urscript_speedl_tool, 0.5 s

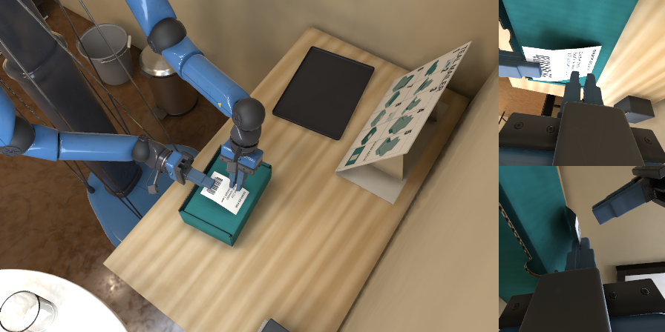R -153 997 479, 87 8 -48, 6 -100 -4, 0. L -74 963 462, -18 93 -33, 88 0 -47, 10. Base. Camera 1912, -4 88 47, 100 4 0

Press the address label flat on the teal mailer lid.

speedl(in_tool([0.003, -0.022, -0.005, 0.11, 0.00, 0.00]), a=5) # right
rq_move(255) # right
speedl(in_tool([-0.011, 0.005, 0.059, 0.00, 0.00, 0.00]), a=5) # left
rq_move(229) # left
set_base([0.000, 0.000, 0.000])
